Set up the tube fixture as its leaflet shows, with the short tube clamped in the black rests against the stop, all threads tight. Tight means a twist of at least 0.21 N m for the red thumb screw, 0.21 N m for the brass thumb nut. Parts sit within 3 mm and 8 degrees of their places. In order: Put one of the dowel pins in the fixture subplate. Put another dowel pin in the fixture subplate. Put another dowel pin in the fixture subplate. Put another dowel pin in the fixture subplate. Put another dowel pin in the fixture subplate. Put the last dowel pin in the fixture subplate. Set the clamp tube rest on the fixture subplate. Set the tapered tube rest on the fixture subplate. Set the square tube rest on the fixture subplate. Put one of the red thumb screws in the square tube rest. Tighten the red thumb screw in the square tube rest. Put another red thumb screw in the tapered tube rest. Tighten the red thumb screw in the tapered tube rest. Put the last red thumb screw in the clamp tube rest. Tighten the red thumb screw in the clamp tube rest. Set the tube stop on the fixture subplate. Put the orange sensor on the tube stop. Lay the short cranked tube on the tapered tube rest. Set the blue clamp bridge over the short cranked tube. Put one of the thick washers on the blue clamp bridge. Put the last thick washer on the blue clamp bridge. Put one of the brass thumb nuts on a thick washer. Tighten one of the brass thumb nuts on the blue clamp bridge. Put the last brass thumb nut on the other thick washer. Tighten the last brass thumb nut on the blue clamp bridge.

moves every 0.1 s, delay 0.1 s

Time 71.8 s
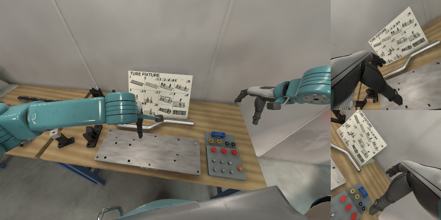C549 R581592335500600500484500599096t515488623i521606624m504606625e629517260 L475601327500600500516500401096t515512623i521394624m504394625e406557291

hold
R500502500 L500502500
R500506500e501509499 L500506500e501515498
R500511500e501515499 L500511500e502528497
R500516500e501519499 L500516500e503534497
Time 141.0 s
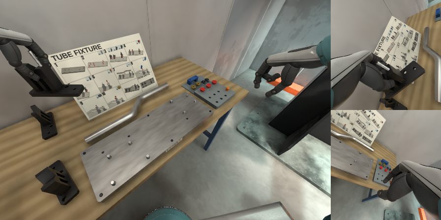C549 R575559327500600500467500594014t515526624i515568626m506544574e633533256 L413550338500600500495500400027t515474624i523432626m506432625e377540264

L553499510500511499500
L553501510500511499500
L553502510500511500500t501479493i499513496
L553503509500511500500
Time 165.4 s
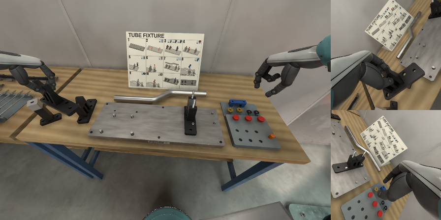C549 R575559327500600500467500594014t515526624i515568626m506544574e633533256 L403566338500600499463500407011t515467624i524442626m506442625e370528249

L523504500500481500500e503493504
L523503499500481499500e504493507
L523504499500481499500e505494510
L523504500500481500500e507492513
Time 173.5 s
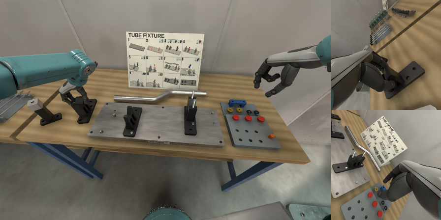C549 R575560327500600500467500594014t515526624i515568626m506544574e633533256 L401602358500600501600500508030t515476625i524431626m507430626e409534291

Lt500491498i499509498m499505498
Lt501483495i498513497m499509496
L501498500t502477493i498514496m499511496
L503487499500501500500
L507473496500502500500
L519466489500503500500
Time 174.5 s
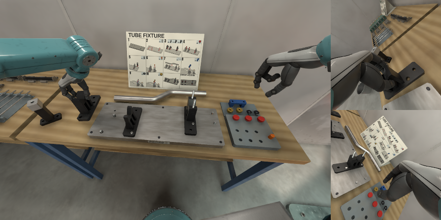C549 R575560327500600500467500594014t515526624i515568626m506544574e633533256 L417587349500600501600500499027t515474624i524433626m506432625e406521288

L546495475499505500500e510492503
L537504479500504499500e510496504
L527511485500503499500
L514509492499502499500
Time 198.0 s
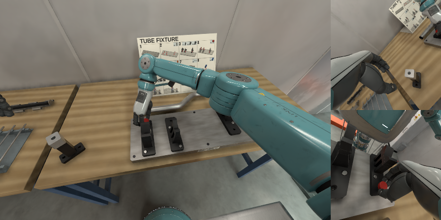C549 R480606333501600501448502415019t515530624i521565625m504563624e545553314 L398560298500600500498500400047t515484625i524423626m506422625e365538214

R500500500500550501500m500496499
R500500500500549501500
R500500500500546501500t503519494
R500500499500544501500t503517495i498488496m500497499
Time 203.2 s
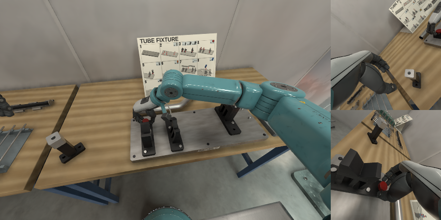C549 R480606333501600502401501516031t514523624i522570625m504568625e573559313 L398559298500600500498500400047t515484625i524423626m506422625e365538214

R500500501499452499500
R500500500500449500500t500504500i500498500m501496500
R500500499500448500500t500505500i500496500m501495500
R499500500500448499500t500505500m500495500
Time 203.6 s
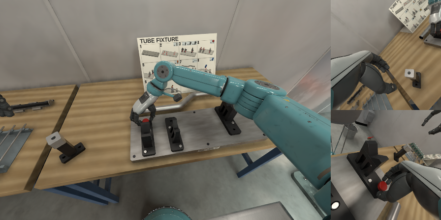C549 R480606333500600501415501448032t515524624i522571625m504571625e560558314 L398560298500600500499500400047t515484625i524423626m506422625e365538214

R499500500500448499500t500504500i500496500m500495500e436480494
R500500499500454499500t500499500i500496500
R500498500501475499500t500508498i499496499m500498499
R500499500501499499500t502522493i499488496m500495497
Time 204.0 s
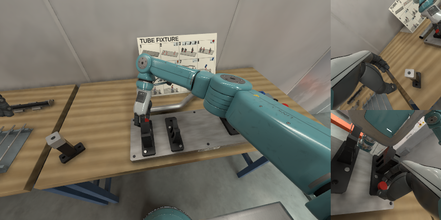C549 R480605332499600500472500404024t515527625i522566625m504564625e536552312 L398559298500600500499500400047t515484625i524423626m506422625e365538214

R501501501501524499500t503535486i499481493m500491496
R501500500501541499500t504531488m500492497e554510512
R501500500501548500500
R500500500500550501500t505528490i498482494
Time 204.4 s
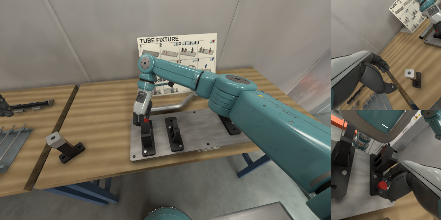C549 R479605333501600502441502420019t513530624i522565625m504562624e551555315 L398559298500600500498500400047t515484625i524423626m506422625e365538214

R500500500500550501500t505525491i498485495m501494498
R500500500500549501500t505522493i499487496m501495499e544497498
R500500499500548502500t504518494i500489497m501496499
R500500499500546502500t504515496i500491498m500497499e525498497
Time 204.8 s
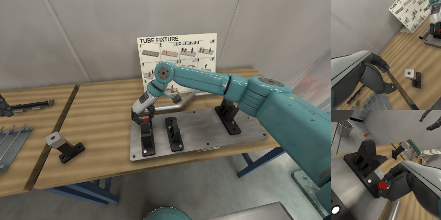C549 R479605333502600502404502472019t514530624i521565625m504562624e566556315 L398559298500600500498500400047t515484625i524423626m506422625e365538214

R500500499500545501500t504513497i499492498e514512495
R500500499499547501500t504511497i499492498m500498499
R499501499500548501500i499493498
R499501499500548500500t503509497i499494498
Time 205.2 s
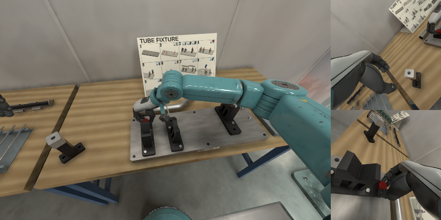C549 R480605333500600501412500547020t515529624i521566625m504563625e573559313 L398559298500600500499500400047t515484625i524423626m506422625e365538214

R499500500500536500500t501504499i500497499m500499500
R499500500500519500500t500499500i501500500m499500500
R499500500500508500500i500501500m500501500
Rt501499500i500502500m500502500
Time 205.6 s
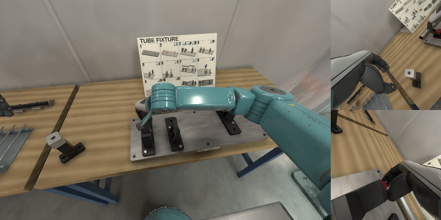C549 R480605332500600501439499579023t514527624i522566625m503563625e568562312 L398559298500600500499500400047t515484625i524423626m506422625e365538214

Rt501498500i500503500m500503500
Rt501496500i500505500m500505500
Rt501496500i500503500m500505500
hold
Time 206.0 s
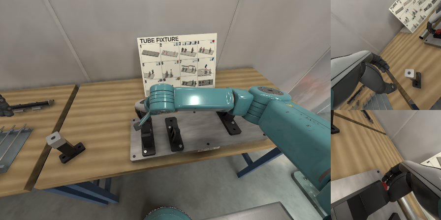C549 R479605332500600501440499580028t514525624i522570625m504567625e568562313 L398559298500600500498500400047t515484625i524423626m506422625e365538214

R501500500t501499500
R501501500
R501501501m501501500
Ri499500500
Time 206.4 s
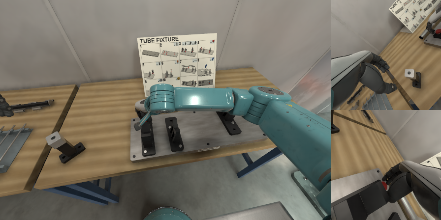C549 R480605333500600501440499580033t515522624i522571625m504570625e568562312 L398559298500600500498500400047t515484625i524423626m506422625e365538214

hold
hold
R500500499500478499500
R500500499500457499500
R501499501500452500500
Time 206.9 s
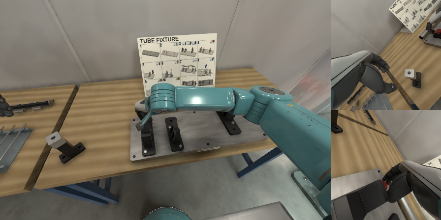C549 R480606332501600501431500572034t515522624i521571625m505571625e570562313 L398559298500600500499500400047t515484625i524423626m506422625e365538214

R500499501500454500500e507483503
R499499501500455500500
R500499501499455500500
R500500500499453500500
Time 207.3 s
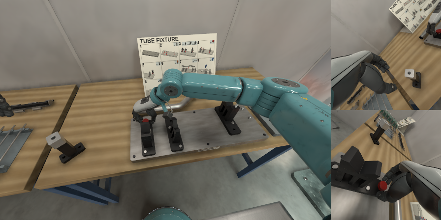C549 R480606333502600502401501511034t515522624i521571625m505571625e573556314 L398559298500600500499500400047t515484625i524423626m506422625e365538214

R499500500500451500500
R499500499500449500500t500505500i500496500m500496500
R499500499500448499500
R499500500500448499500i500496500m500496500
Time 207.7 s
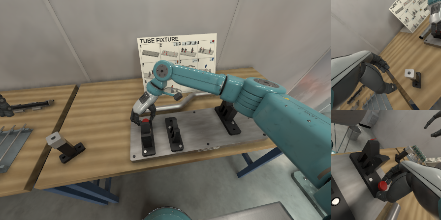C549 R480606333500600501424501435029t515525624i521569625m505569625e553556315 L398560298500600500499500400047t515484625i524423626m506422625e365538214

R500500500500448499500t500504500i500496500m500496500e434481492
R500499500500459499500t500504499m500499500
R500498500501482499500t501519494i500489496m500495498
R501500500501507499500t503532487i499480492m500491496e510498504
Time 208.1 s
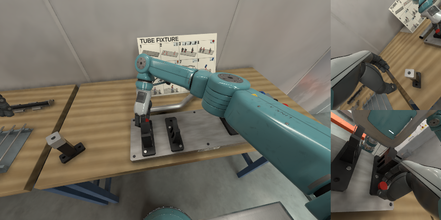C549 R480606333499600500475500403024t516527624i521566626m505565625e535551312 L398560298500600500499500400047t515484625i524423626m506422625e365538214

R501501501501530499500t503534485i499479492m500491496
R500500500501544499500t504534486i499479492m500491497
R500499500501549500500t504532486
R500500501501550501500t504530488i500480493
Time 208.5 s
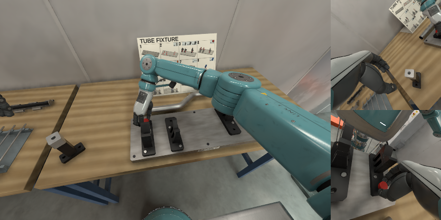C549 R480606333501600501444502417019t515530624i520565625m504564624e547553315 L398559298500600500498500400047t515484625i524423626m506422625e365538214

R500500501500550502500t503527489i500482494m500493497
R500500501500549502500t502524491i500484495m500494498
R500500501500546501500t502522492i499486495m500495498
R500500500500544501500t502520494i499487496e520496498
